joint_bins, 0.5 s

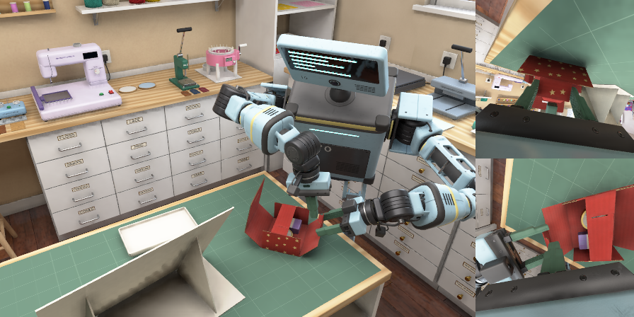R joints 148 13 -108 81 -56 72 60, 541 6 113, -3 23 -97, 1 -97 -23, 0. L joints 105 40 -70 100 114 -53 -42, 537 34 76, 2 -85 -53, 100 1 0, 59. Torso joints 331. Base. Camera 1406 101 798, -80 -30 -51, -35 94 -1

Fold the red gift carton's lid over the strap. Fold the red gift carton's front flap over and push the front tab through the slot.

123 125 126 129 124 122 131 0 128 128 128 128 128 128 128 122 128 128 128 128
